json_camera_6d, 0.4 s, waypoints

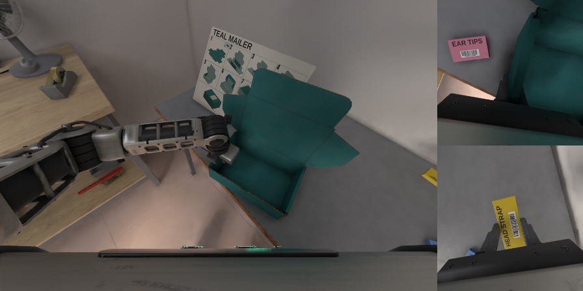R 676 116 463, -10 40 91, 87 -41 28, 43. L 14 47 570, 11 39 91, 83 46 -30, 9. Base. Head 0 56. Camera 521, 0 -56 -83
{"right": {"position": [0.676, 0.116, 0.463], "rotation": [-0.488, -0.819, 0.301, 0.867, -0.413, 0.280], "gripper": 0.043}, "left": {"position": [0.014, 0.047, 0.570], "rotation": [0.542, -0.794, 0.275, 0.833, 0.463, -0.303], "gripper": 0.009}, "base": [0.000, 0.000, 0.000], "head": [-0.002, 0.978]}

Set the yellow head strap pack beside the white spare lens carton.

{"right": {"position": [0.673, 0.109, 0.468], "rotation": [-0.482, -0.822, 0.304, 0.870, -0.408, 0.275], "gripper": 0.038}, "left": {"position": [0.019, 0.049, 0.568], "rotation": [0.535, -0.799, 0.275, 0.837, 0.456, -0.304], "gripper": 0.007}, "base": [0.003, 0.000, 0.019], "head": [-0.002, 0.978]}
